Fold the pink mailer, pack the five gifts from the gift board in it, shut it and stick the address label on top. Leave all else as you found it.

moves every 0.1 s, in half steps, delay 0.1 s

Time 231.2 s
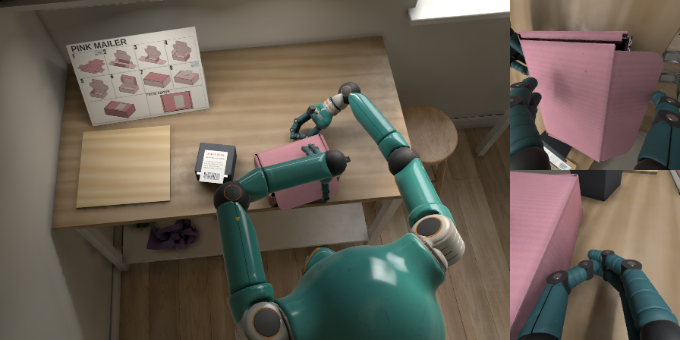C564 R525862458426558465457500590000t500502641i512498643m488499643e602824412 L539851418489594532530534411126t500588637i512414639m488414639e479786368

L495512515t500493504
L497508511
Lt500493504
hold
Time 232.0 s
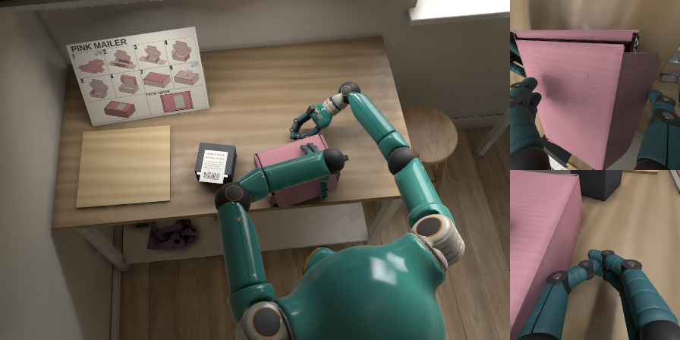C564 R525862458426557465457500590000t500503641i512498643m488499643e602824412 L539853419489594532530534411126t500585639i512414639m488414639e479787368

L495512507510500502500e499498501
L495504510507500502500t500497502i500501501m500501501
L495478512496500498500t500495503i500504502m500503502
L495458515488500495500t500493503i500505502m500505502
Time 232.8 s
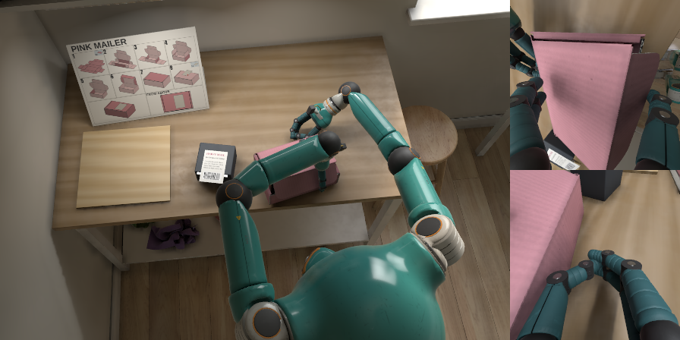C564 R525862458426557465457500590000t500503641i512498643m488499643e602824413 L537845423493598520531521407126t500581641i512421643m488421643e480783368

L493486517495500497500t500490504i500504502m500504502
L495492518497500500500t500490504i500504502m500504502
L493496519t500483507i500511505m500511505
L493498517t500483507i500512505m500512505
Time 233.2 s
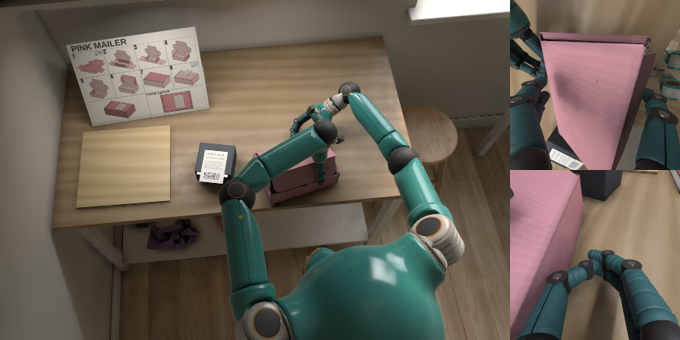C564 R525862458426557465457500590000t500503641i512498643m488499643e602824413 L536843427494599516532517407125t500571646i512429647m488429647e482783369

Lt500483506i500512505m500512505
Lt500486503i500509503m500509503
Lt500487501i500508502m500508502
Lt500489501i500506501m500506501
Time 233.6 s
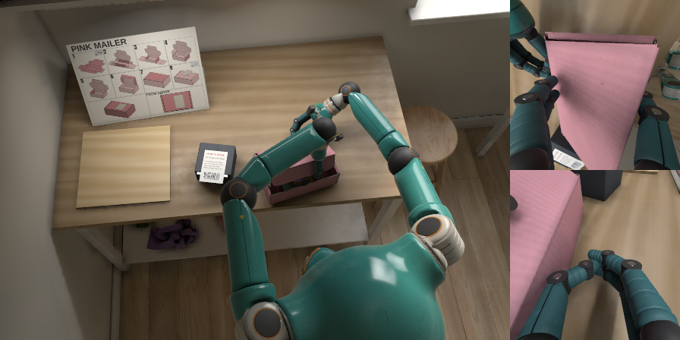C564 R525862458426557465457500590000t500503641i512498643m488499643e602824413 L536843427494598516531517407102t500559650i512440651m488440650e483783369

Lt500489500i500507500m500507500
Lt500515495i500489496m500489496
Lt500519494
Lt500520494i500488496m500488496
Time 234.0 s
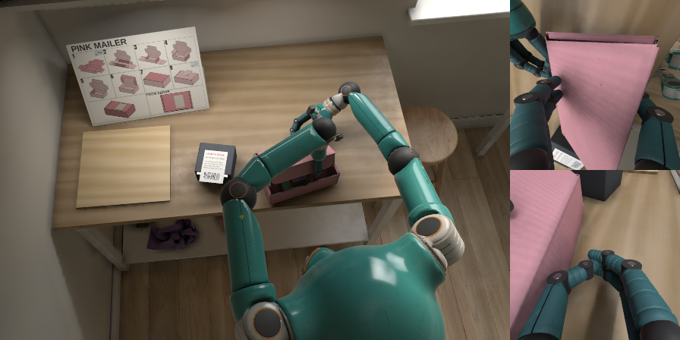C564 R525862458426557464457500590000t500503641i512498643m488499643e602824413 L536843427494598516531518407115t500568646i512436648m488436648e483783369

Lt500511496i500495498m500495498
Lt500505498
Lt500500499
Lt500497501
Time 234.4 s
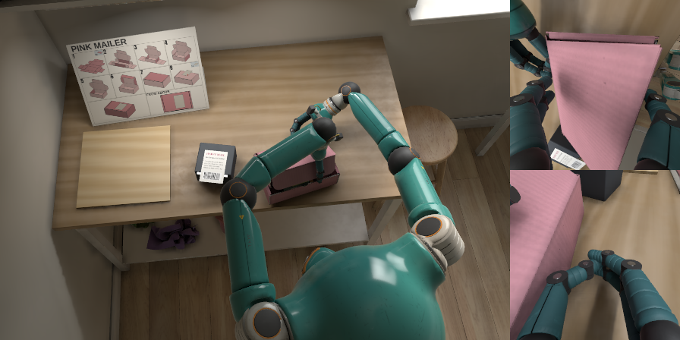C564 R525862458426557465457500590000t500503641i512498643m488499643e602824413 L535843428494598516532518407126t500580641i512431647m488431646e483783369

Lt500495502
Lt500493503
L500500503t500491504i500501500m500502500
L497502505t500483506i500508502m500509502
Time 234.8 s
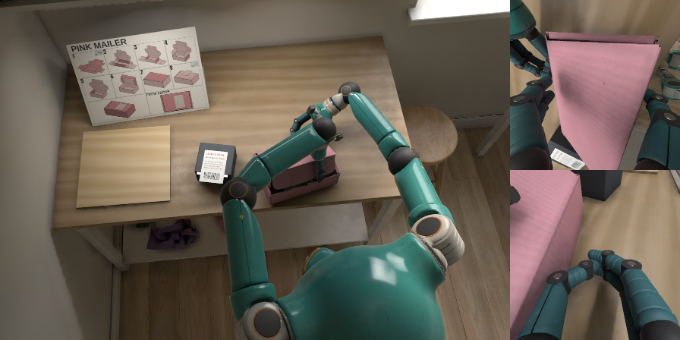C564 R525862458426557465457500590000t500503641i512498643m488499643e602824413 L535843428494598516531518407126t500576643i512431647m488431646e483783369

Lt500475506i500516503m500516503
L497500500503500500500t500465505i500524504m500524504
L499496496m500518503
L500494494t500474500i500517501m500517501
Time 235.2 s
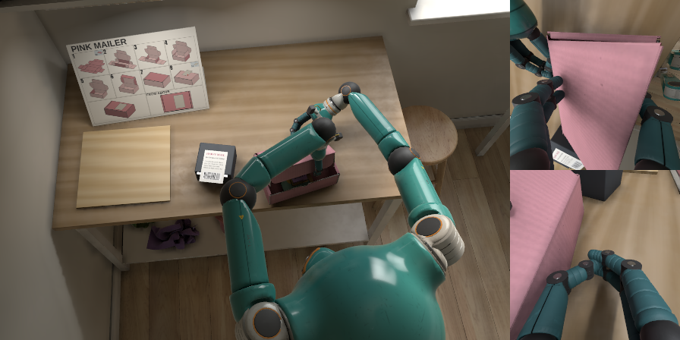C564 R525862458426557464457500590000t500502641i512498643m488499643e602824413 L535842428494598518532519407081t500547649i512449650m488449650e482783369

L505494490500502500500t500482499i500517500m500517500
L503492489i500518499m500519499
L502492490501500501500t500483493i500522494m500522494
L502494493t500471486i500532489m500532489
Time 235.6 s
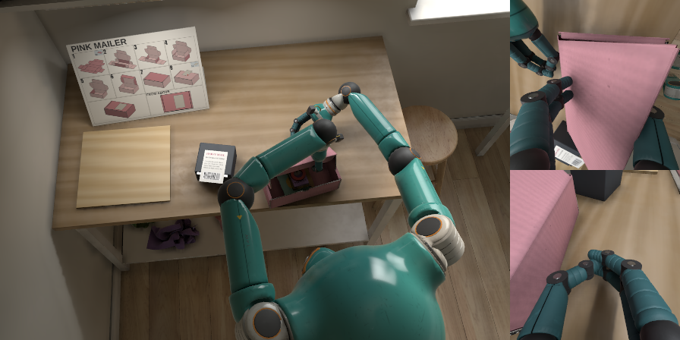C564 R525862458426557465457500590000t500502641i512498643m488499643e603824412 L536841426493598519531520407051t500531648i512464649m488463650e481781368

L502496493500500500500t500485494i500515496m500516496
L502500493t500507504i500494503m500494503
L503502495t500507508i500497503m500497503
L502502496t500505505i500497502m500497502
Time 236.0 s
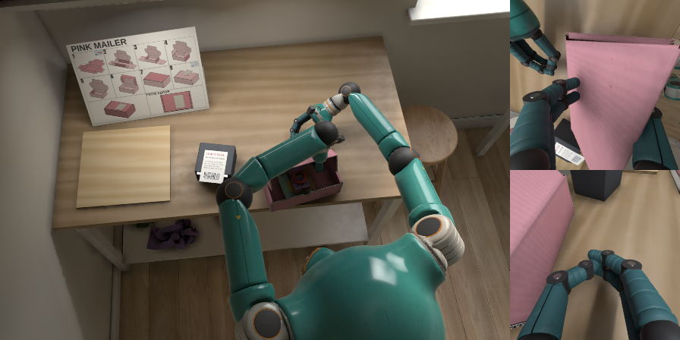C564 R525862458426558465457500590000t500502641i512498643m488499643e603824412 L536839425493598520531521407043t500527648i512467649m488466649e480781368

L500500497t500496502i500503500m500504500
L500500497500500500500t500498501i500502500m500502500
L501500499t500496501i500504500m500504500
L501500499496500498500t500505499i500495501m500495501
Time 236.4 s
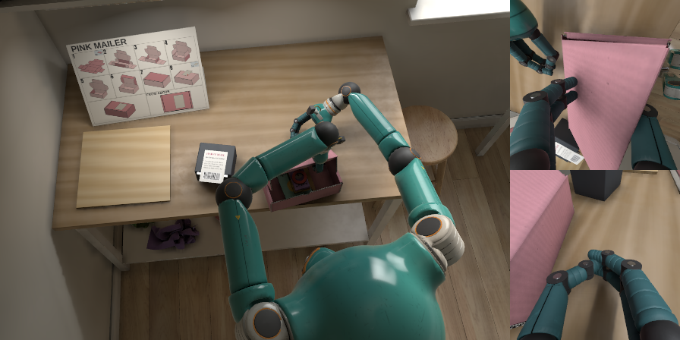C564 R525862458426557465457500590000t500502641i512498643m488499643e603824412 L536839424493598520531521407044t500527650i512466649m488466649e480781368

L501498499492500497500t500494500i500507500m500507500
L501500499492500497500t500502500i500499501m500500501
L500500500493500498500t500504499i500496501m500497501
Lt500507498i500494501m500495501
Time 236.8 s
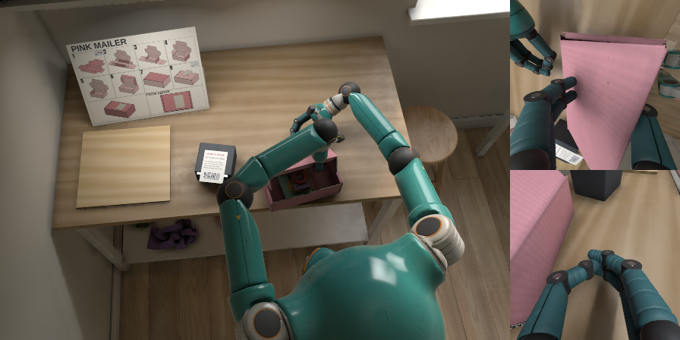C564 R525862458426558465457500590000t500502641i512498643m488499643e603824412 L536839424495599515531516406050t500531650i512464650m488464650e481781368

Lt500505498i500495501m500495501
Li500496500m500497500
Lt500493497i500491498m500491498
Lt500475493i500493497m500493497
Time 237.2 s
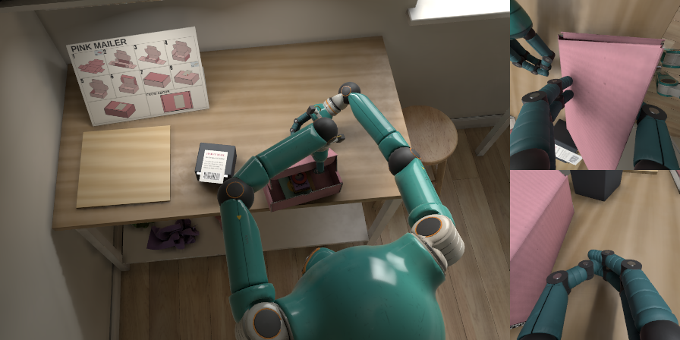C564 R525862458426558465457500590000t500502641i512498643m488499643e603824412 L536839424495599514531515406062t500536648i512457651m488457651e481781368

Lt500464487i500506497m500507497
Lt500462483i500522496m500525496
Lt500479490i500519498m500521498
Lt500488498i500514497m500515497
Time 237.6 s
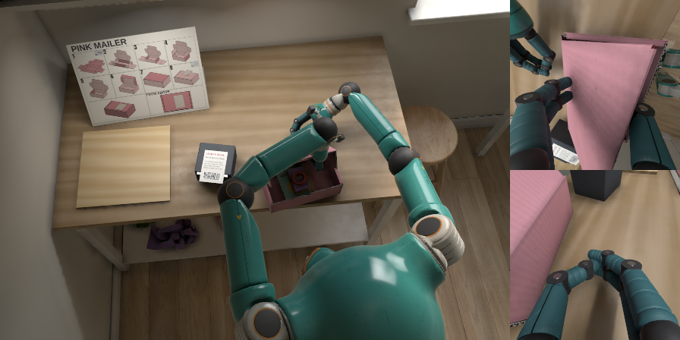C564 R525862458426558465457500590000t500502641i512498643m488499643e603824412 L536839424495599515531515406018t500501636i512466647m488466647e481781368

Lt500496505i500507498m500507498
L500502497500502500500t500498503i500503499m500503499
L502498493500506500500t500501498i500499501m500499501e493490498
L504490483500508500500t500503495i500497501m500497501
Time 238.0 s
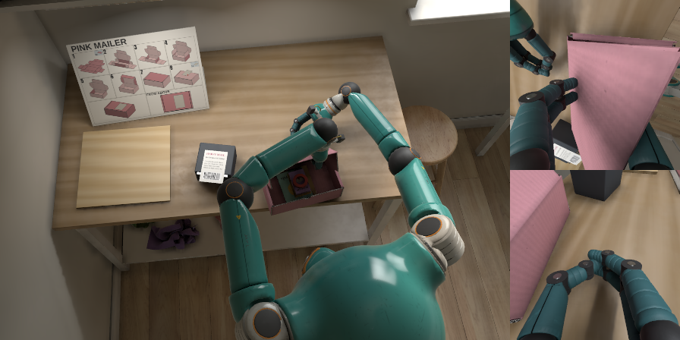C564 R525862458426558465457500590000t500502641i512498643m488499643e603824412 L536839423495599515529516406017t500501641i512467646m488466647e480780368

L509478474t500503496i500496501m500496501
L509468468496500498500t500503498i500496500m500496500
L509462471489500497500t500510502i500494500m500495500
L507460478485500495500t500533506i500486499m500487499
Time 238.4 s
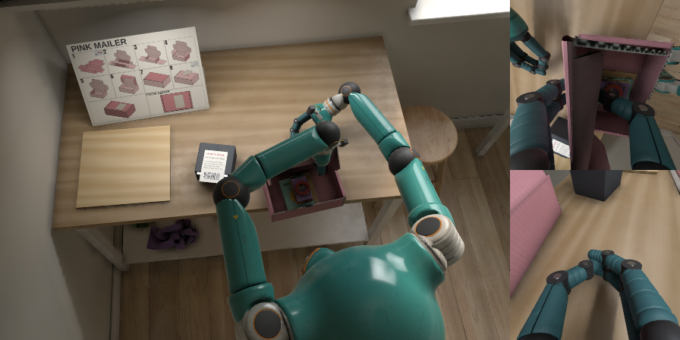C564 R525862458426558465457500590000t500502641i512498643m488499643e603824413 L538832416497599511527511404035t500511640i512459647m488458647e479777368

L504464483482500495500t500546505i500479498m500481498
L503472489483500496500t500546501i500481498m500482498
Lt500534497i500493500m500490499
L501498499t500521496i500504500m500503500
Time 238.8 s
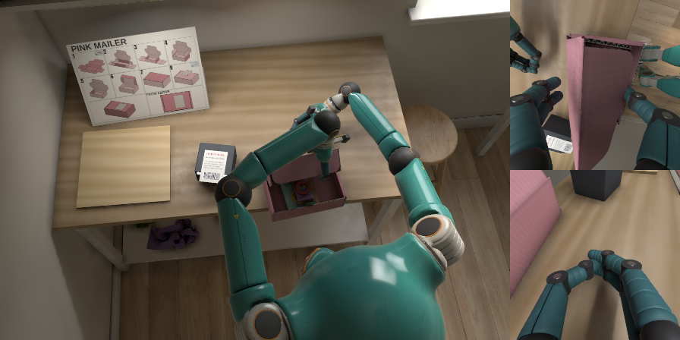C564 R525862458426557465457500590000t500502641i512498643m488499643e603824413 L539827414499600502527502404102t500559643i512441646m488441646e480775368

Lt500509499i500509501m500509501
Lt500488503i500510500m500511500
L499500501t500481504i500508500m500509500
Lt500480503i500505500
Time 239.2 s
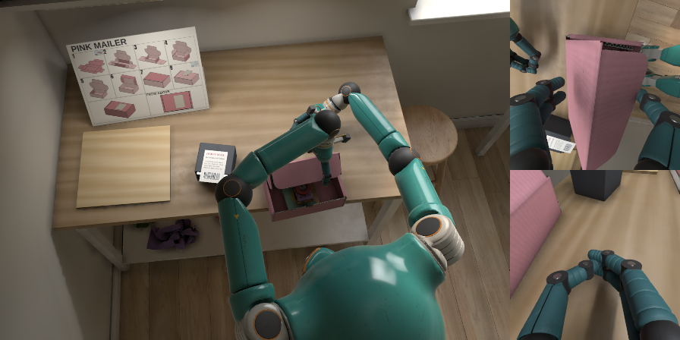C564 R525862458426557465457500590000t500502641i512498643m488499643e603824413 L539827414499600502527502404090t500558644i512451646m488451646e480775368

Lt500484501
Lt500488500
Lt500492500
L502496496493502498500t500499501i500507500m500507500
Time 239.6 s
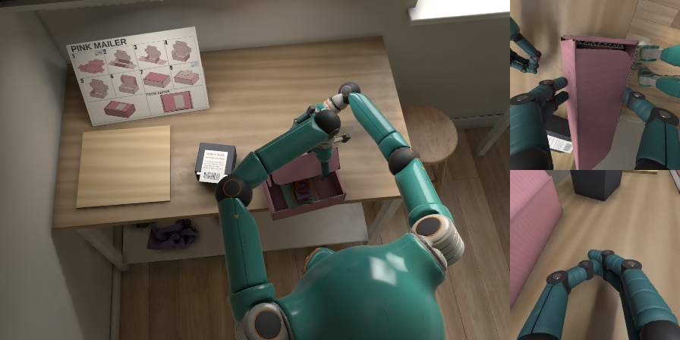C564 R525862458426557465457500590000t500502641i512498643m488499643e603824413 L539827414499600502527502404074t500544645i512453646m488453646e480775368

L504488486479504495500t500493500i500515499m500516499
L507488478474504491500t500490500i500516500
L508500476481502493500t500491500
L507518478489502497500t500494499i500507500m500508500
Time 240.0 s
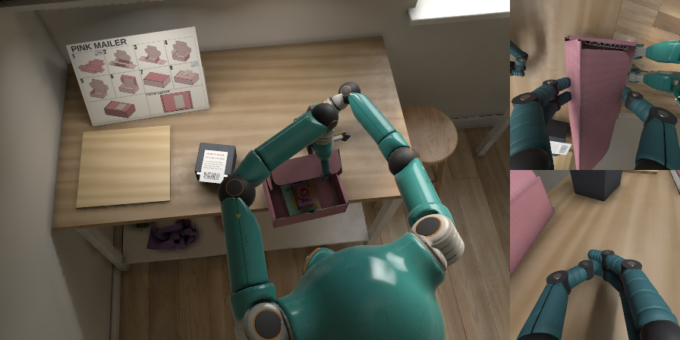C564 R525862458426558465457500590000t500502641i512498643m488499643e603824413 L540825410503599488525488404067t500544646i512460646m488460645e482776368

L505530482492500499500t500497499i500503500m500504501
L504532486t500498499i500501500m500501501
L503516495t500497500i500504500m500504501
Lt500497500i500503500m500504500
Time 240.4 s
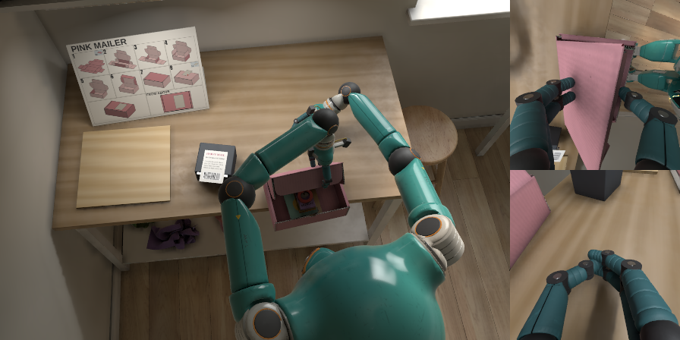C564 R525862458426558465457500590000t500502641i512498643m488499643e603824413 L541830407503599485525485404063t500544645i512463646m488463646e482779369

L500502500t500497500m500503500
Lt500499500i500501500
L498500504m500501500
L497502511
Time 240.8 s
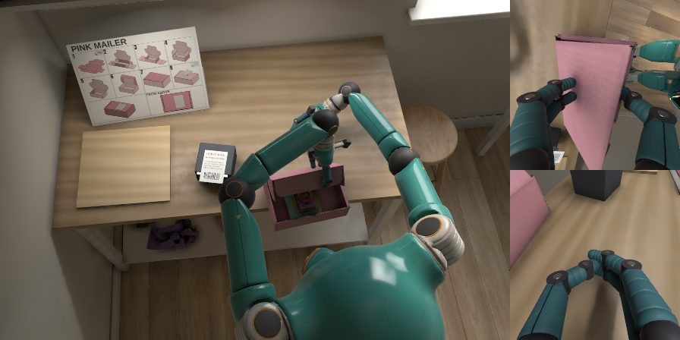C564 R525862458426558465457500590000t500502641i512498643m488499643e603824413 L541830408504599485525484404061t500544645i512465646m488465646e482779369

L495502518t500499500
L493502525
L494502529
L494502532
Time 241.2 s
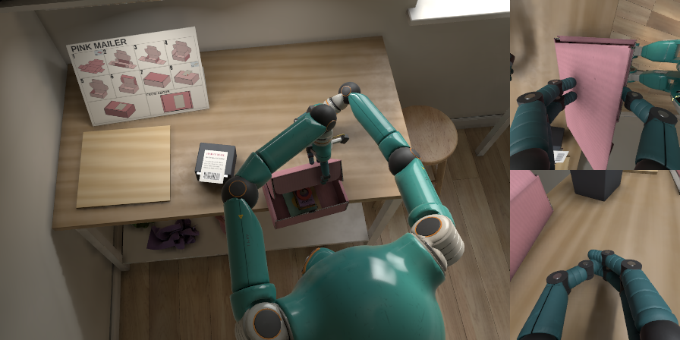C564 R525862458426558465457500590000t500502641i512498643m488499643e603824413 L540830413504599484525484404062t500544645i512465646m488465646e485779369

L492502534
L494502532
L494500529
L494500524
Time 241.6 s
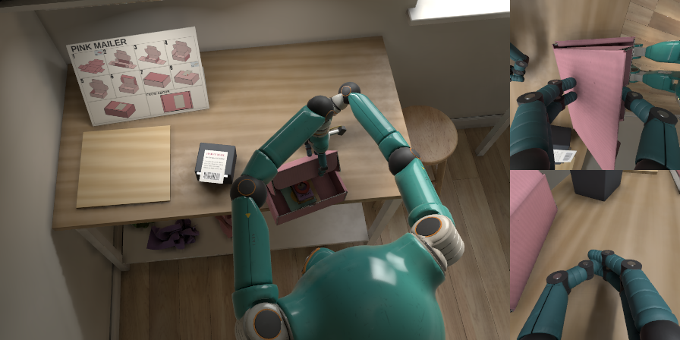C564 R525862458426558465457500590000t500502641i512498643m488499643e603824413 L538831419504599484525484405062t500544645i512465646m488466646e491779370

L495502518
L497502508
hold
hold
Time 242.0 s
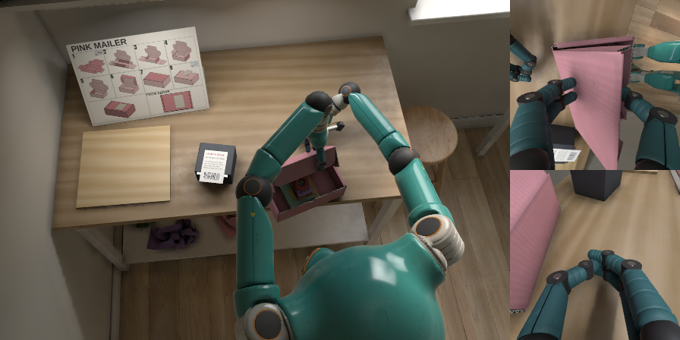C564 R525862458426558465457500590000t500502641i512498643m488499643e603824413 L538831422504599485525484404062t500544645i512465646m488466646e493779370

L501506499510500505500e483492496
L503512495521500508500
L503514489525500510500
L505516485524500508500t500503500i500489500m500488500
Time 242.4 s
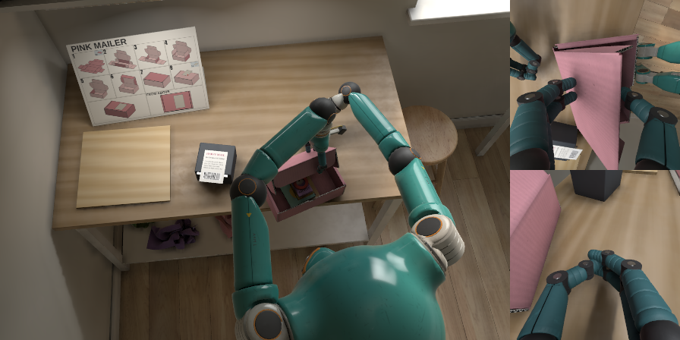C564 R525862458426557465457500590000t500502641i512498643m488499643e603824412 L538833421498600497525498403062t500544645i512465646m488466646e487778369

L506516486524500508500t500504500i500487500
L505518488522500510500i500490500
L505520488523502511500t500502500m500496500
L506520489525502510500
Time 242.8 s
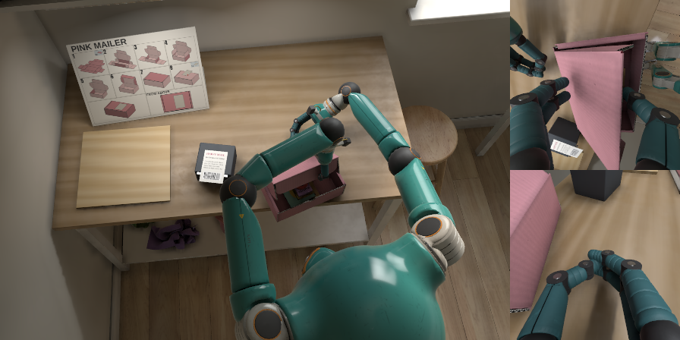C564 R525862458426557465457500590000t500502641i512498643m488499643e603824412 L539837418491598515524517405077t500549645i512454646m488454646e482777368

L505518490525500510500
L503520492525500510500t500499500
L503522492522500510500t500498500
L503520492521500508500t500497500
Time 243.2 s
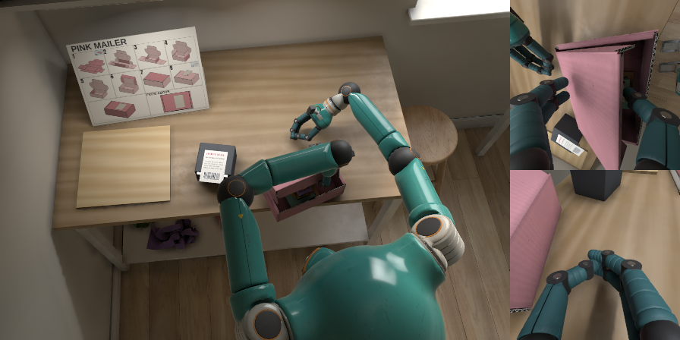C564 R525862458426557465457500590000t500502641i512498643m488499643e603824412 L540841417483593533522536409078t500549645i512454646m488454647e481778368

L503512495514500506500
hold
Li500501500
hold
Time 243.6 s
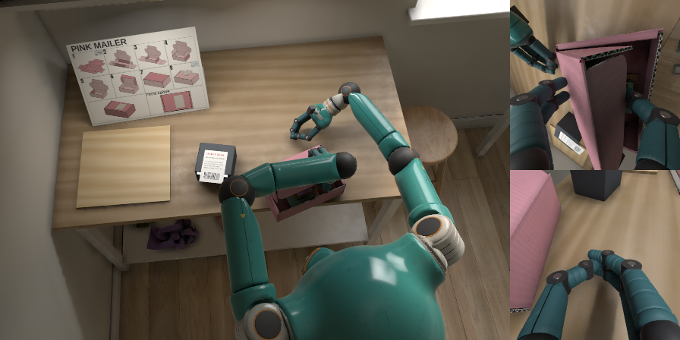C564 R525862458426558465457500590000t500502641i512498643m488499643e603824412 L540842416481590538521542412077t500548645i512453646m488454647e482778368

L500500500499500499500t500503501i500497500m500495500
L500498497496500496500t500505501i500495500e497494500
L503496495492500494500
L505496493489500494500t500510500i500491500m500492500
L503494492488500492500t500506499i500497500m500497500
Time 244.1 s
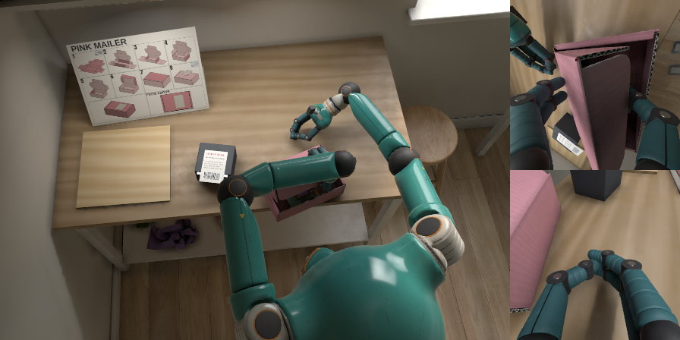C564 R525862458426558465457500590000t500502641i512498643m488499643e603824412 L541842415484592535523538410087t500553646i512448646m488449647e481777368

L503492489484498491500t500512499i500491500m500490500
L504490486481498490500t500502500i500499500m500497500
L505486485482496492500t500507500i500491500m500490500
L504482486486494494500t500509500i500489500m500488500
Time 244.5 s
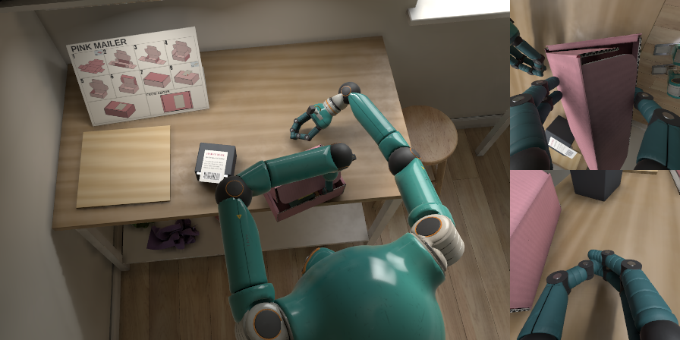C564 R525862458426558465457500590000t500502641i512498643m488499643e603824413 L542840412490597523526525407104t500562646i512440646m488442647e480778368

L498470486489490494500i500488500
L492460488492486494500t500505500i500495500
L493472493496490496500
hold
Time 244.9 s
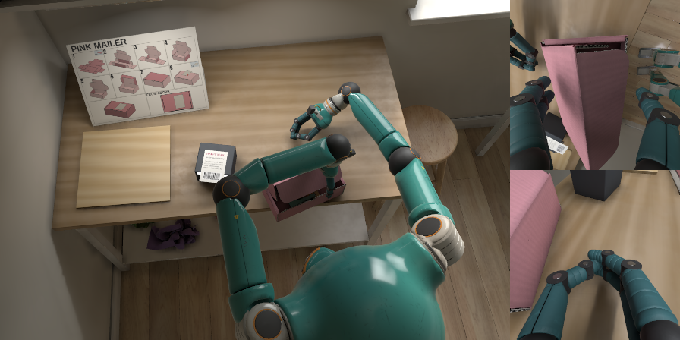C564 R525862458426557465457500590000t500502641i512498643m488499643e603824412 L541833409493599515535516408125t500571646i512429646m488430647e478776367

Li500501500
hold
L497498497t500495500i500504500m500504500
L488490489504498502500t500491500i500510500m500510500
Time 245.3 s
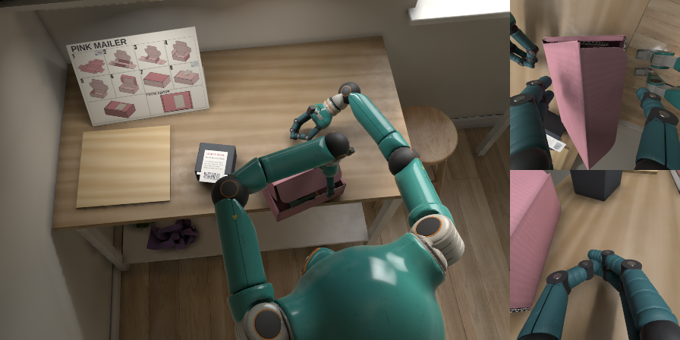C564 R525862458426557465457500590000t500502641i512498643m488499643e603824412 L541833409493599515535516408122t500570646i512431647m488431647e478776367

L478480485508496503500t500489500i500508500m500511500
L474474480511496503500t500491500i500511500m500511500
L473472479511496503500t500493500i500511500m500511500
L473472479511496503500t500495500i500511500m500511500e471472486
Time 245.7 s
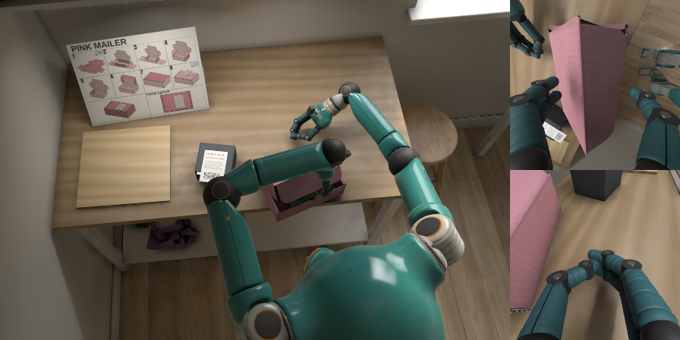C564 R525862458426557465457500590000t500502641i512498643m488499643e603824412 L536828405490597522537524410096t500558646i512444647m488445647e471772365

L477476480510496505500t500495500i500511500m500511500
L485486486505496503500t500494500i500511500m500511500
Lt500493500i500505500m500504500
Lt500492500i500505500m500504500
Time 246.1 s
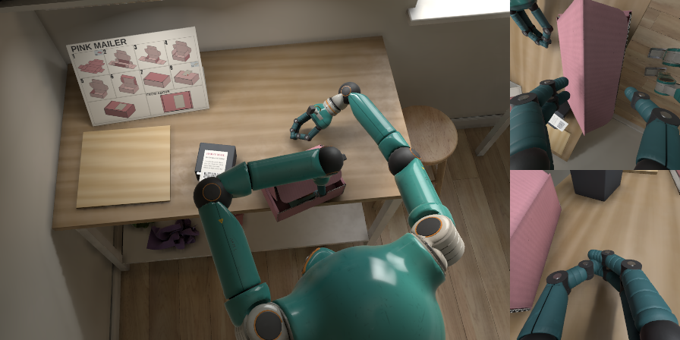C564 R525862458426557465457500590000t500502641i512498643m488499643e603824412 L532824402488596527539529413078t500551646i512456647m488457647e468768363

Lt500491500i500505500m500505500
Lt500491500
Lt500491500i500505500m500505500
Lt500499499m500504499
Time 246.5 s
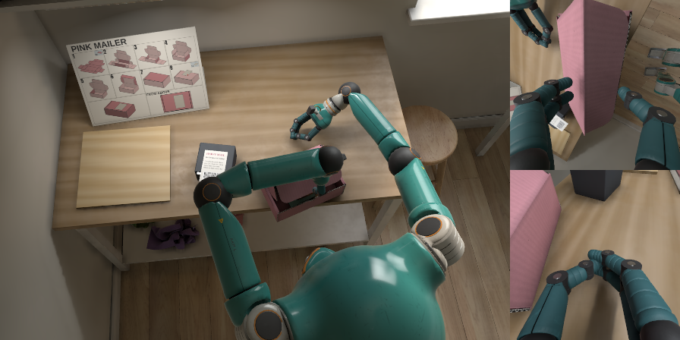C564 R525862458426557465457500590000t500502641i512498643m488499643e603824412 L532824402488596526539529413063t500541646i512461647m488461647e468768363

Lt500489498i500513498m500513498
Lt500496499i500503499m500503499
Lt500485498i500509499m500509499
Lt500503501i500496501m500495501
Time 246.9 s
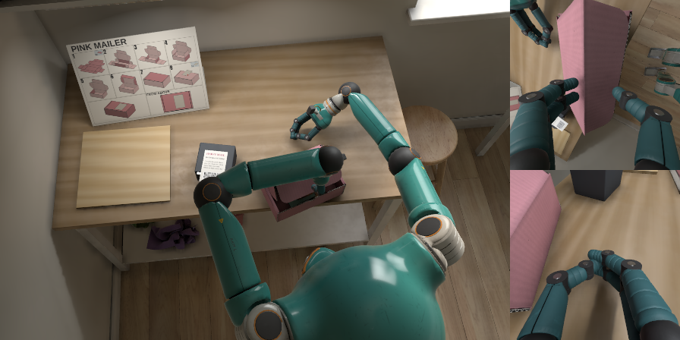C564 R525862458426558465457500590000t500502641i512498643m488499643e603824412 L532824402488596526539529413047t500533645i512468646m488469646e468768363

Li500496501
hold
hold
L498508507492500497500
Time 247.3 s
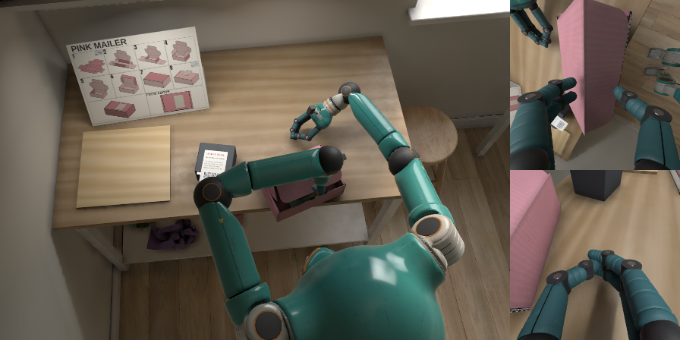C564 R525862458426558465457500590000t500502641i512498643m488499643e603824412 L532824402488596526539529413055t500537646i512465647m488464647e468768363

L495518512485500492500
L495524515482500492500
L493524517483500493500
L493524517488500495500
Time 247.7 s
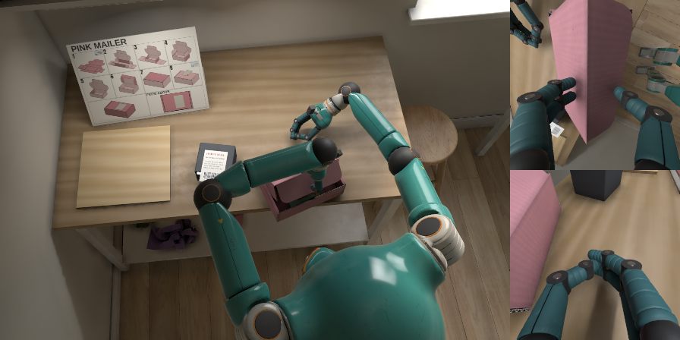C564 R525862458426558465457500590000t500502641i512498643m488499643e603824412 L531829405493599514540516410056t500537646i512465647m488464647e468773364

L492524518493500495500
L494524514501500499500
L495526510510500505500
L495526510518500508500t500498500
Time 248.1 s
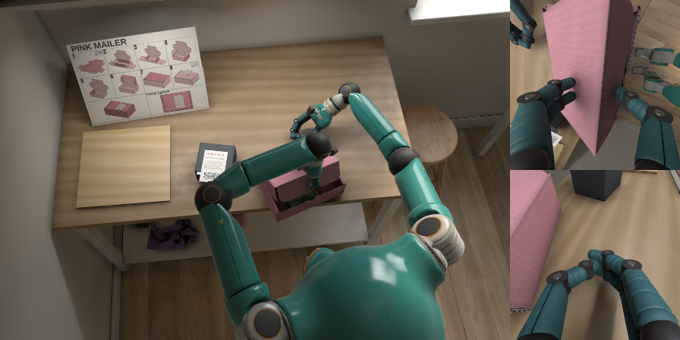C564 R525862458426558465457500590000t500502641i512498643m488499643e603824412 L530834408493599514540516410057t500538646i512464647m488464647e468776364

L495526510521500508500
L497516505514500506500
Lt500498499
hold
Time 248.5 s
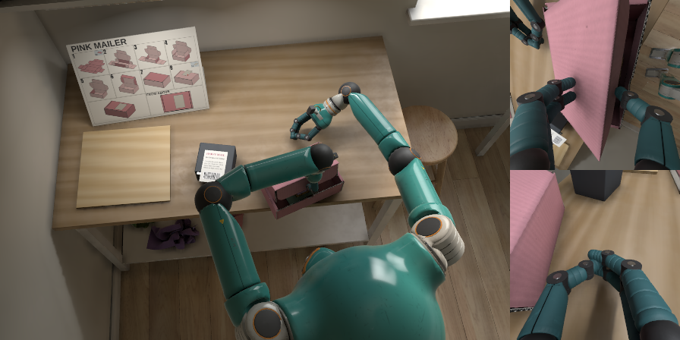C564 R525862458426558465457500590000t500502641i512498643m488499643e603824412 L529838409489596524539526412056t500538646i512464647m488464647e468777364

hold
L500514503511500503500
L501528504519498507500
L500532503519498510500
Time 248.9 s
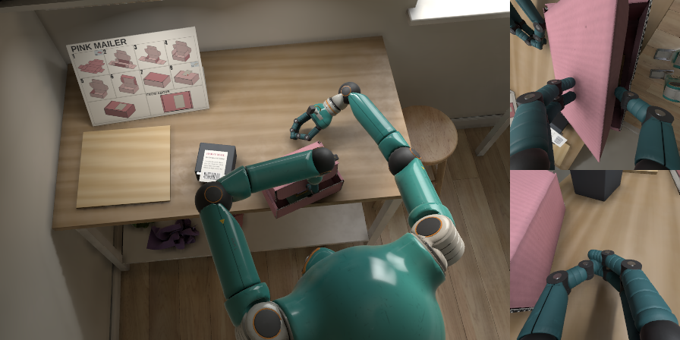C564 R525862458426558465457500590000t500502641i512498643m488499643e603824412 L529840410486594531539534414056t500537645i512464647m488464647e468778364

L498528504514500506500t500498500e508504503
L499520501497500500500
L499512501482500492500t500501501i500497500m500498500
L500506500475500487500t500502501i500497500m500497500
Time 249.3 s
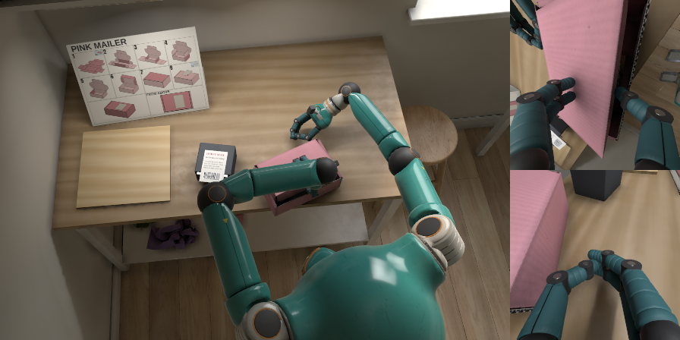C564 R525862458426558465457500590000t500502641i512498643m488499643e603824412 L529845410487595529539531414059t500538646i512463647m488463647e469780365

L500502497475500490500t500504500i500495500m500495500
L502500496476500492500t500504500i500495500m500495500
L503502495478500490500t500505500i500494500m500495500
L503506492479500489500t500508500i500489500m500489500
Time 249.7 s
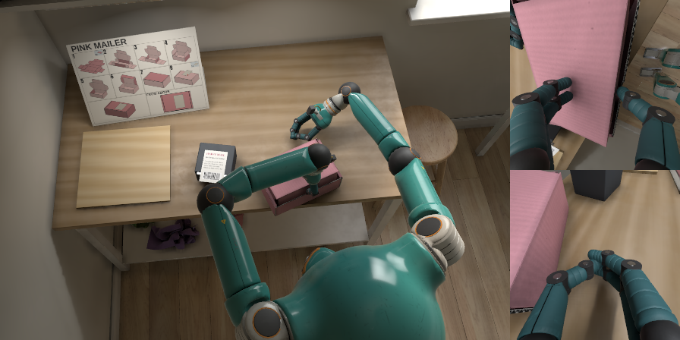C564 R525862458426558465457500590000t500502641i512498643m488499643e603824412 L530845409493599514541516410068t500543646i512457646m488457647e468782365

L505512488481500490500t500504500i500493500m500493500
L505518490492500497500t500506499i500490499m500490499
L503522495501500501500t500504500i500497500
L502520496
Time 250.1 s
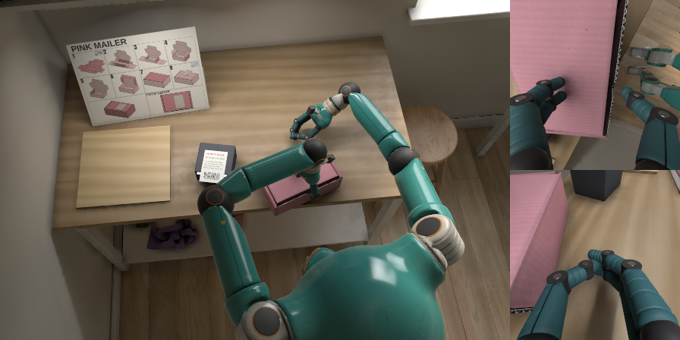C564 R525862458426558465457500590000t500502641i512498643m488499643e603824412 L531848406496600508541509409086t500550646i512447646m488446646e468785365

L501514499m500499500
L500512500i500502501m500503501
Li500503501m500504501
Li500504501m500505501
